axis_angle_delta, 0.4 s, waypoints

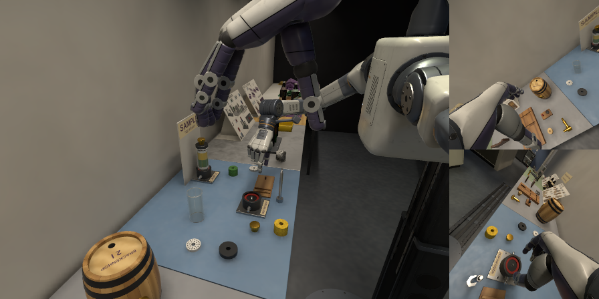R 421 -42 180, 0 0 -100, 17 99 0, 27, tips 15 17 124, 15 76 125, 6 43 73, -10 40 65, -21 39 59. L 332 470 532, 0 0 -100, -100 0 0, 96, tips 15 12 123, 21 -106 124, 4 -106 125, -13 -107 122, -28 -104 102. Base. Camera 283 722 608, 32 -85 -42, -94 -34 -4

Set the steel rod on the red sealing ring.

right position: -4.7 -3.2 0.7; rotation: -0.04 0.00 -1.00 8.6; gripper: 2.2; thumb: 0.0 0.4 0.0; index: 0.0 -0.4 0.0; middle: 0.0 0.0 0.1; ring: 0.0 0.0 0.0; little: 0.0 0.0 0.0
left position: 0.0 0.0 0.0; rotation: 0.85 0.12 0.52 0.1
base: 0.0 0.0 0.0
